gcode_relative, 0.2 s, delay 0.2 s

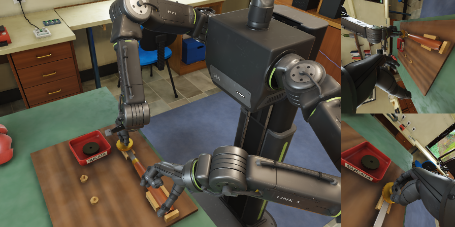R 454 -100 61, 0 0 -100, -8 -100 0, 21, tips 13 22 104, 20 57 106, 5 55 105, -9 36 47, -19 35 42. L 513 220 182, 68 -7 -73, 10 100 0, 70, tips 13 2 105, 20 -80 105, 5 -80 105, -8 -34 56, -18 -33 50. Base. Camera 684 566 723, -41 -67 -62, -86 51 1

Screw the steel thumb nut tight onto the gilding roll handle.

T1 G91 G1 X-0.1 Y-0.5 Z-0.3 A-0.1 B0.0 C22.1 S28.6
T1 M100 (thumb) 0.3 -3.0 0.1
T1 M100 (index) 0.2 3.6 0.1
T1 M100 (middle) -0.1 4.2 0.0
